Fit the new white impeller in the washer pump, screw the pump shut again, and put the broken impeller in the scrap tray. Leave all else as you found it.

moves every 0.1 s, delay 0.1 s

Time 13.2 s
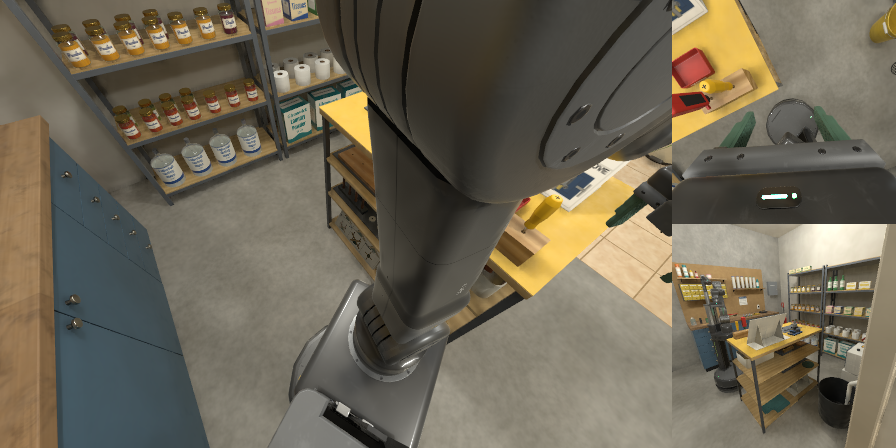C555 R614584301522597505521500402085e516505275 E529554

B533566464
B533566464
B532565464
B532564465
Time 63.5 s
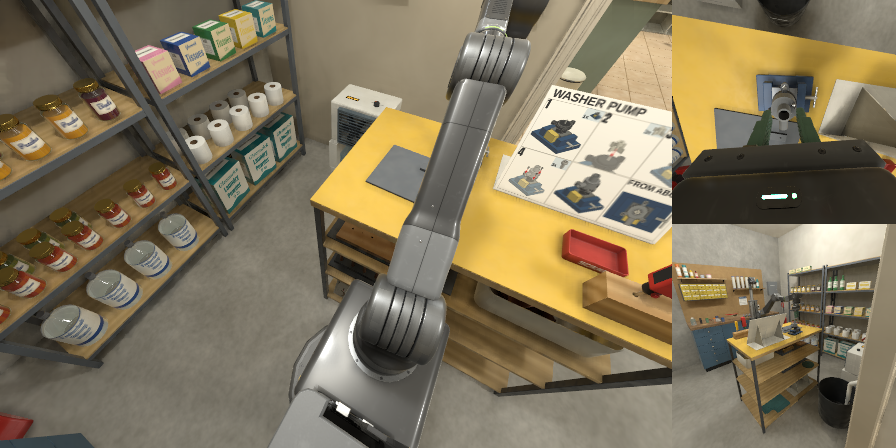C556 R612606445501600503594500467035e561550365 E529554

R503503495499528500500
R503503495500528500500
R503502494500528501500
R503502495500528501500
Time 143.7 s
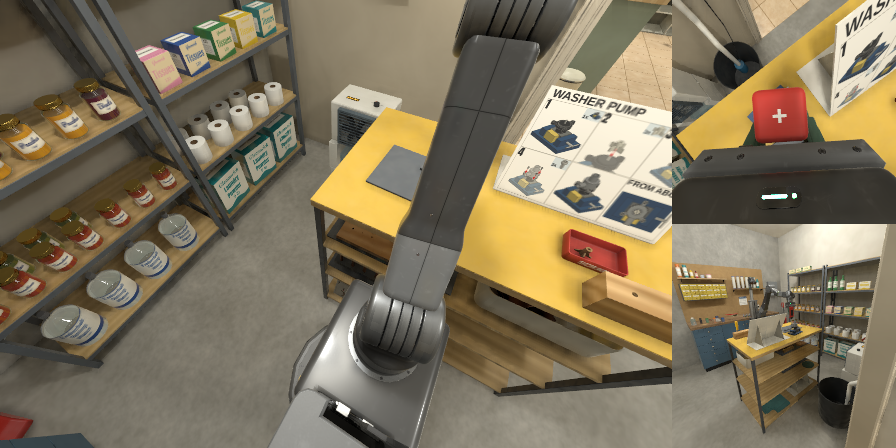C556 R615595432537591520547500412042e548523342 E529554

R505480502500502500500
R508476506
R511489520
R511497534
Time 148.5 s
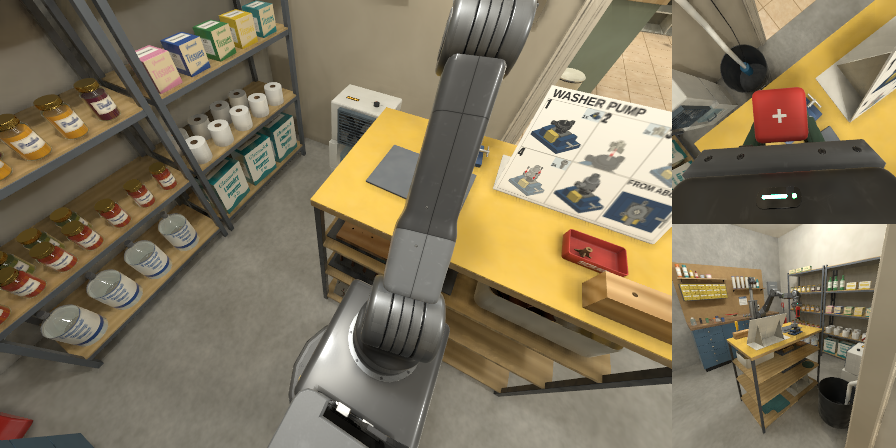C556 R613595450537591519546499411042e550535357 E529554

hold
hold
R500505498
hold
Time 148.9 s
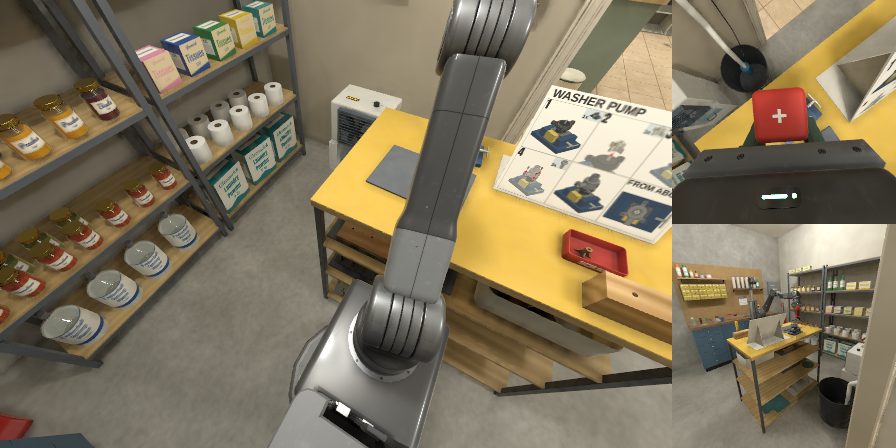C556 R613595450537591519546500411042e550535357 E529554

hold
hold
hold
hold
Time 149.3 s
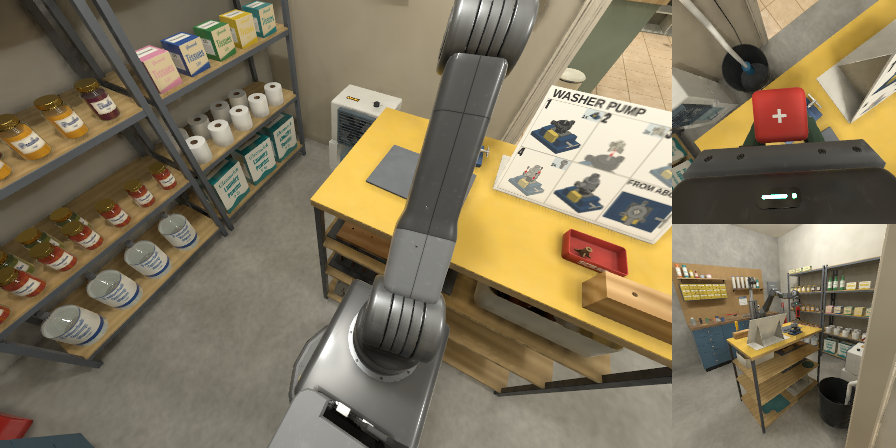C556 R613595450537591520548500412042e550535356 E529554

hold
R500505499
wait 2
R500504499500501501500
R500502499500500501500
R500495499
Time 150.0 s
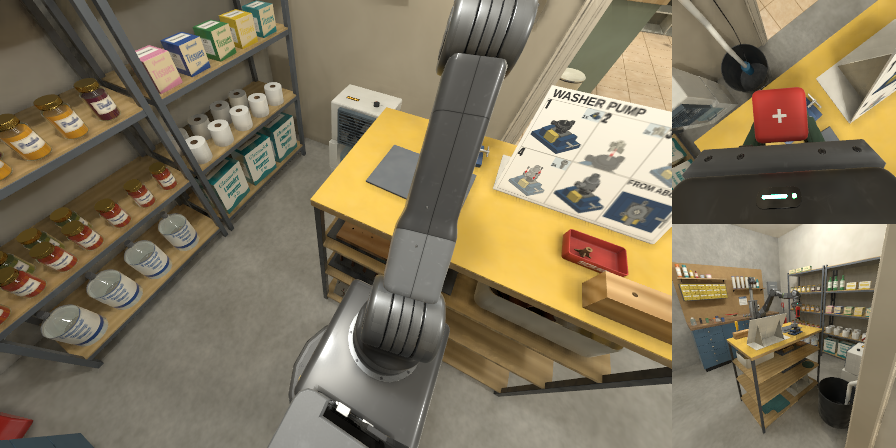C556 R613595450537591520547500412042e550535356 E529554

R499488499
R494481500501502500500
R486475500
R471473497
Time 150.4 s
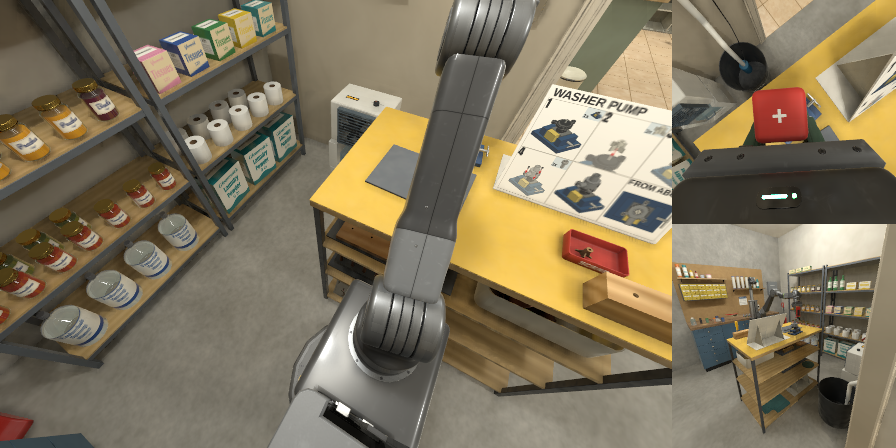C556 R612594449537591518547498412042e549536356 E529554

R461477490
R464476476
R482494467498501501500
R497508475
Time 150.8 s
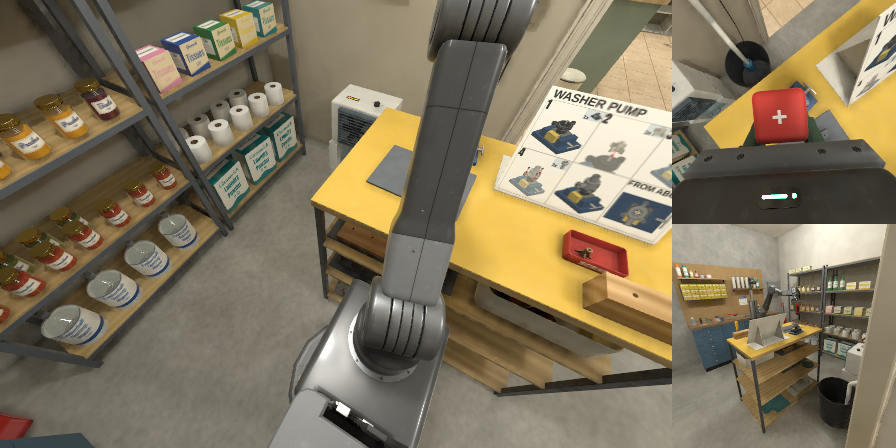C556 R599586443537591520546501411042e543527349 E529554

R503518486
R502515493
R501520496
R502524498
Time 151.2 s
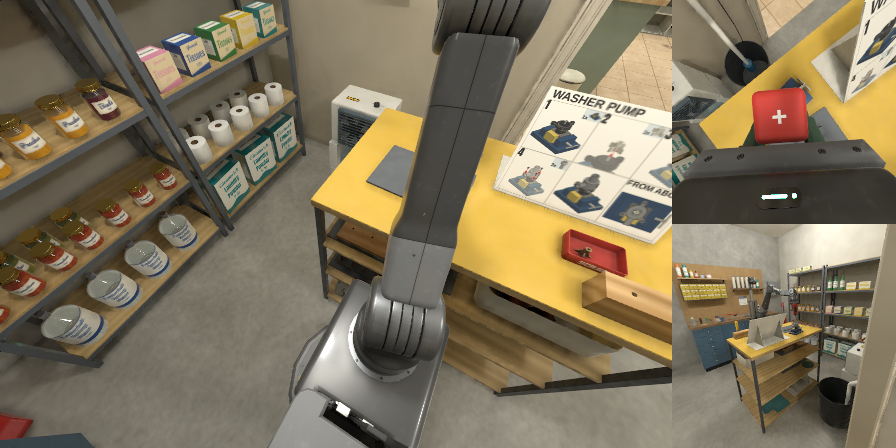C555 R599588439538590522546503411042e542522343 E529554

R502528499
hold
R502529500
hold
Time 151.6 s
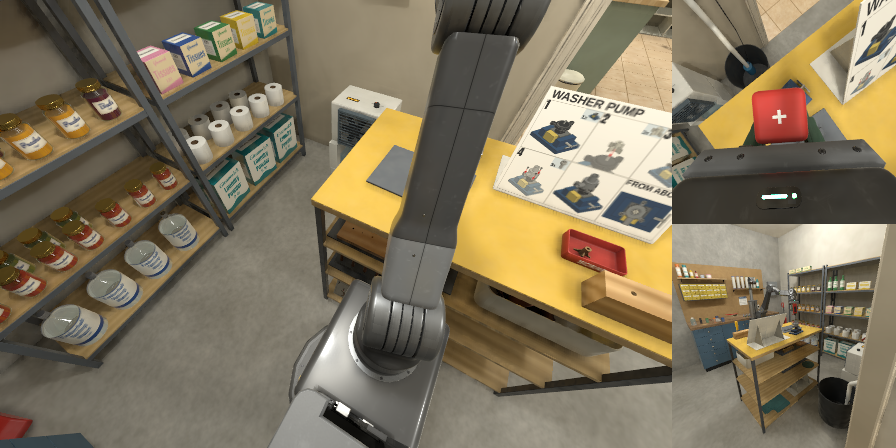C555 R600588439540589523546502411042e542522343 E529554

hold
hold
hold
hold
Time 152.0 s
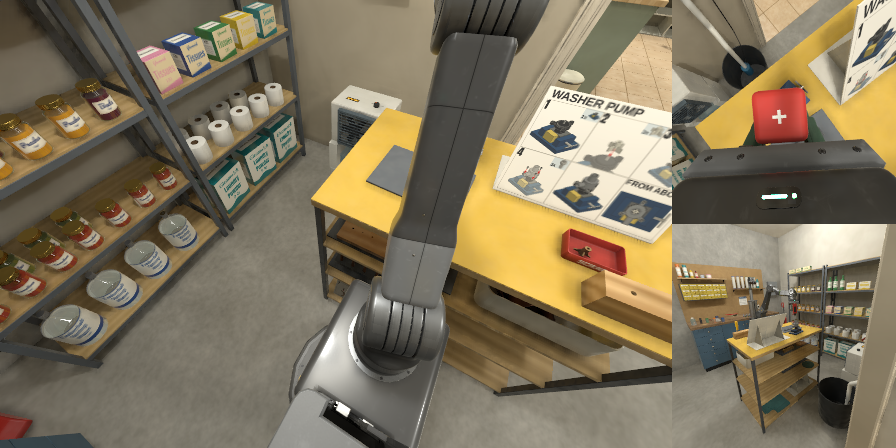C555 R600588439541589521545500411042e542522344 E529554

hold
hold
hold
hold
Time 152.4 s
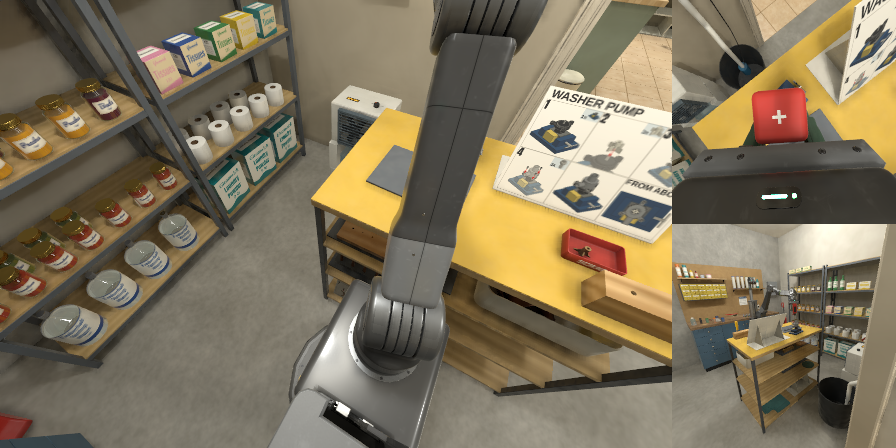C555 R600588439542589519545498411042e542523345 E529554

hold
hold
hold
hold
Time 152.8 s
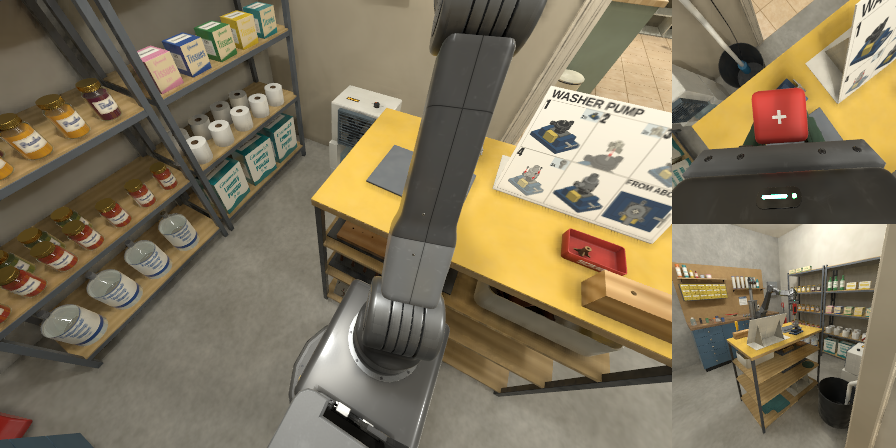C555 R599591438539590518545498411042e542523345 E529554

hold
hold
hold
hold
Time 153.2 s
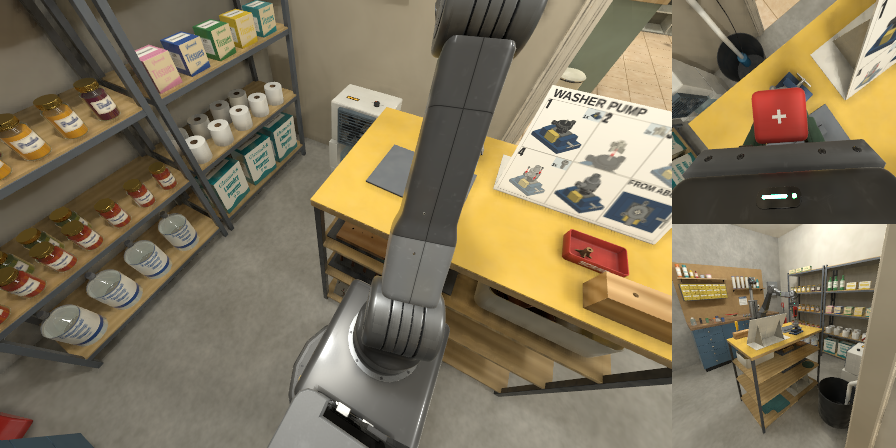C556 R599596438536592518545500411042e542524345 E529554

hold
R499495497
R497492496
R497488497
R497485498
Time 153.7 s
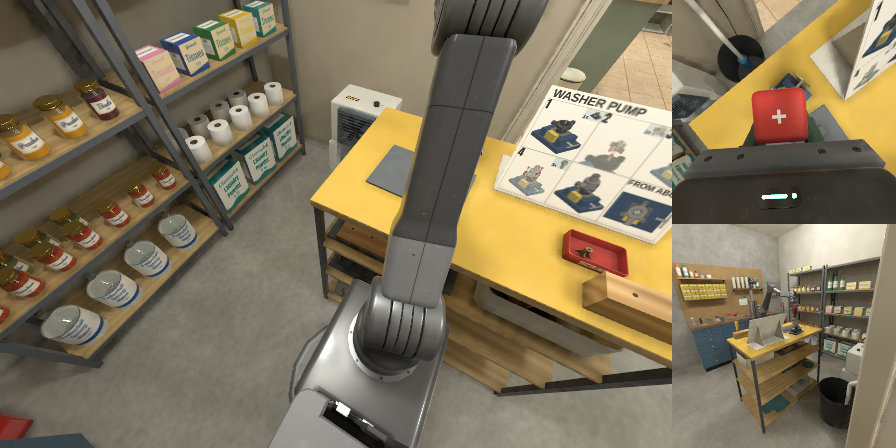C556 R598595438537591519545500411042e541523343 E529554

R497483500
R495484502
R494489504
R493494505
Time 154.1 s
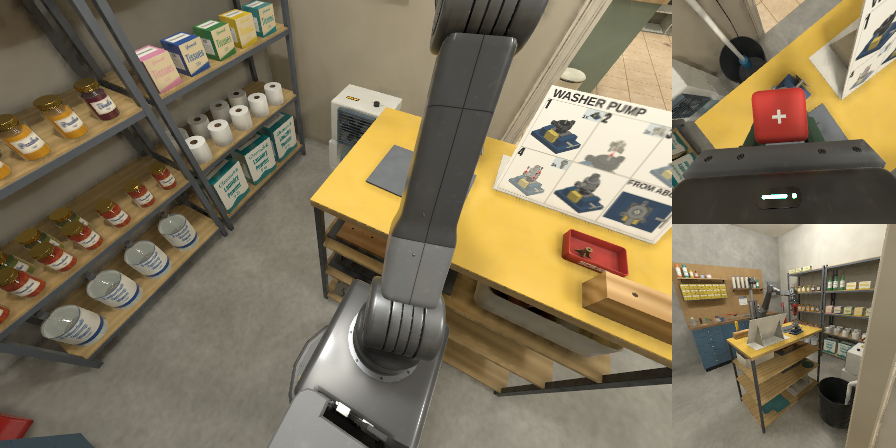C556 R597588438537591519545500411042e541523343 E529554

R495498504
hold
hold
hold
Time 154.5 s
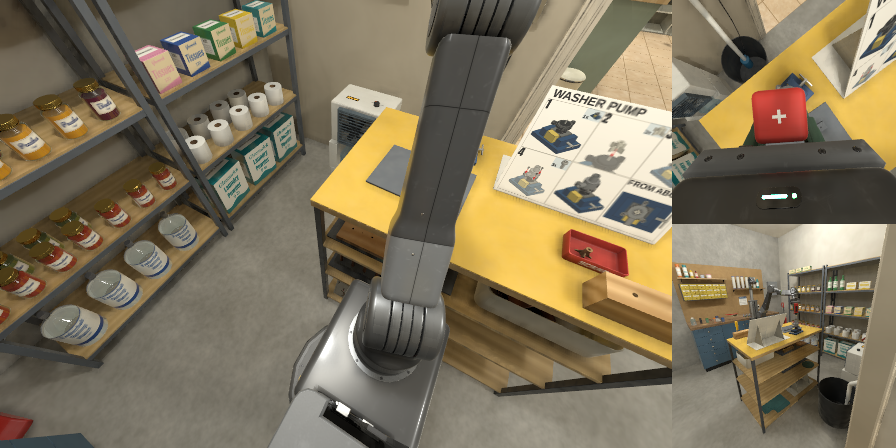C556 R595588440537591518545500411042e540523344 E529554

R500498498
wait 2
R500505498
R499512498
R499513499
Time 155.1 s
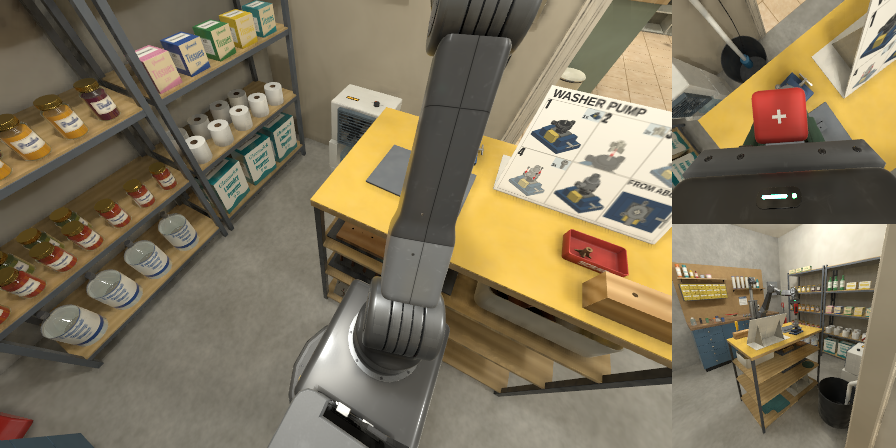C556 R595589440537591518545500411042e540523344 E529554

R499511499
R500510498
R500508498
R499505498
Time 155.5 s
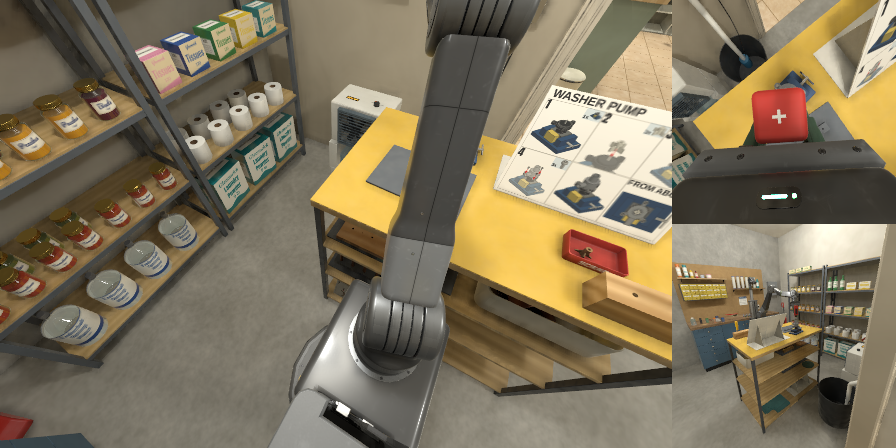C556 R595594440537591519545500411042e540524345 E529554

R500505499
hold
hold
hold
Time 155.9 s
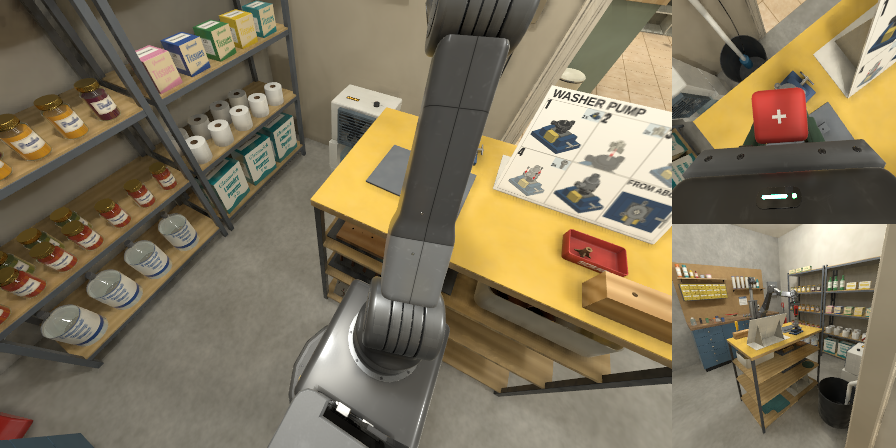C556 R595594440537591519545500411042e540524345 E529554

hold
hold
hold
hold
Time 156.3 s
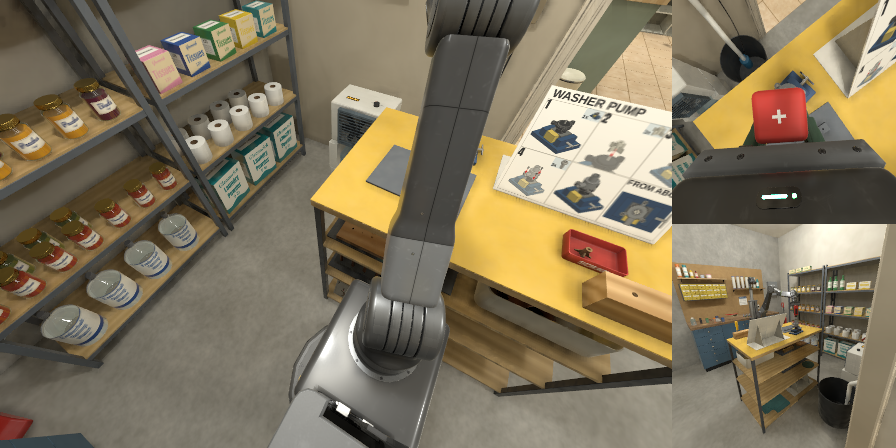C556 R595594440537591519545500411042e540524345 E529554

R501505499
hold
hold
R500505499
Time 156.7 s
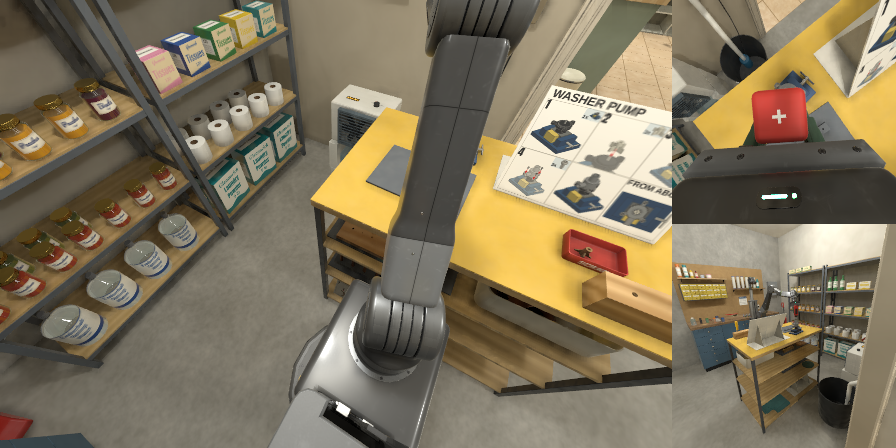C556 R595595440537591519545500411042e540524345 E529554

hold
hold
hold
hold
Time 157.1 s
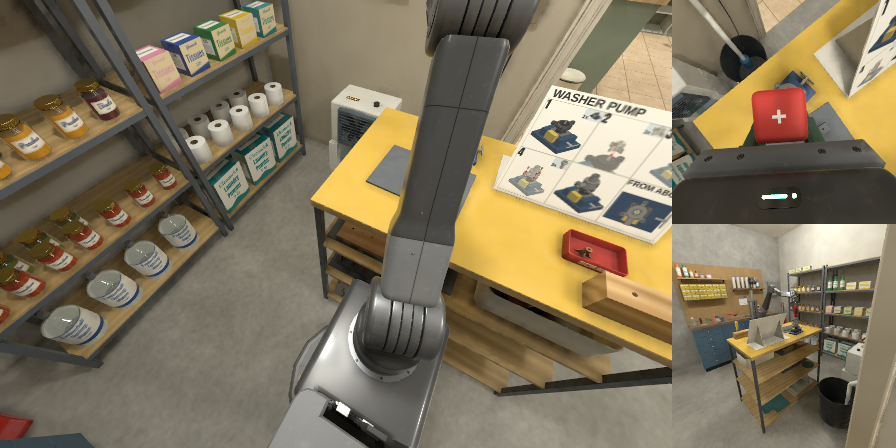C556 R595595440537591519545500411042e540524345 E529554

R500505499
hold
hold
R501505499500500501500
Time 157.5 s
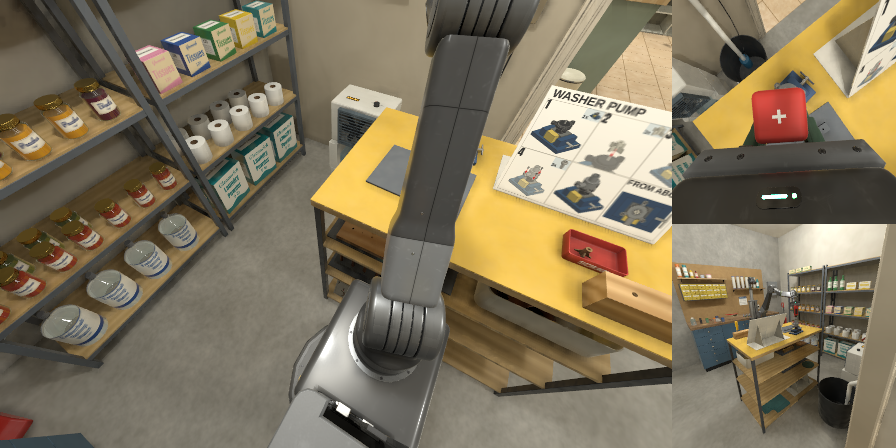C556 R595595440537591519545500411042e540524345 E529554

hold
R500505499
hold
hold
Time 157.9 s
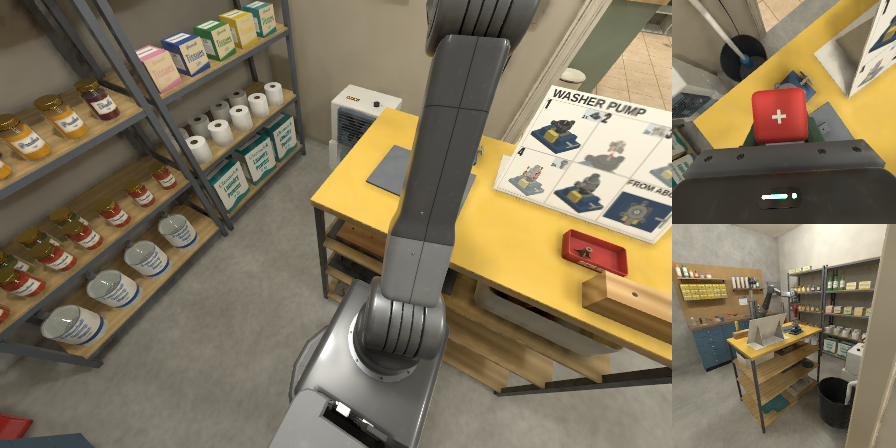C556 R595595440537591519545500411042e540524345 E529554

R500505499
hold
hold
hold
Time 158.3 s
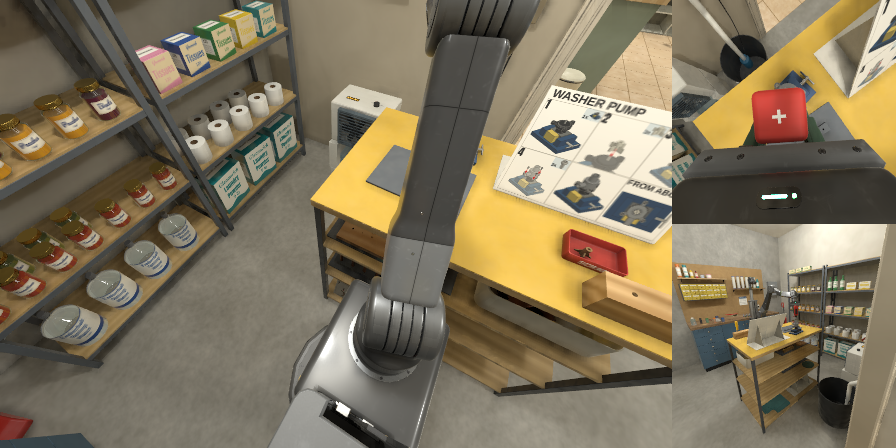C556 R595595440537591519545500411042e540524345 E529554

hold
hold
hold
hold
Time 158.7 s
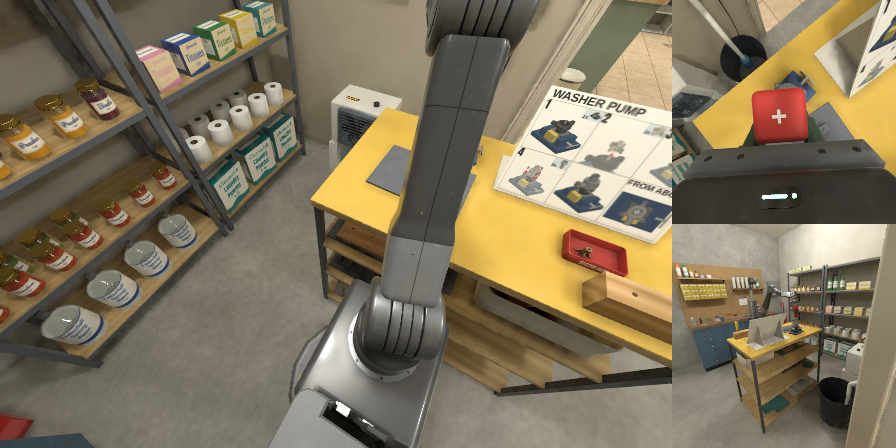C556 R595595440537591519546500411042e540524345 E529554

hold
R500504499
R500505499
hold
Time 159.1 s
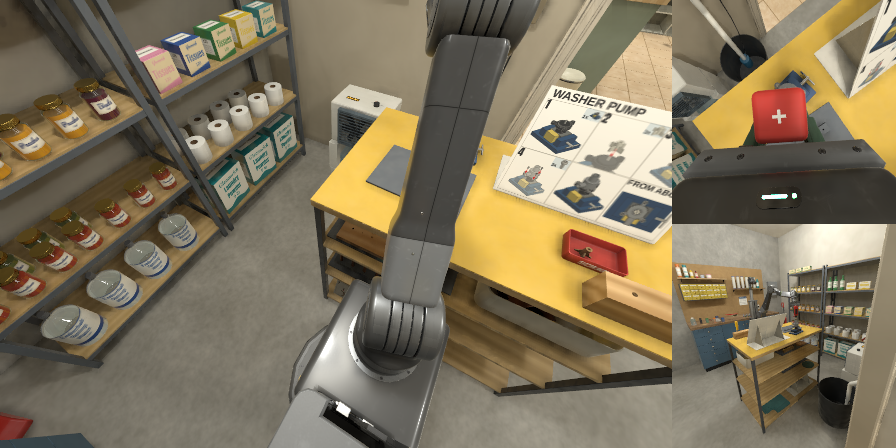C556 R595595440537591519546500411042e540524345 E529554

hold
hold
hold
hold
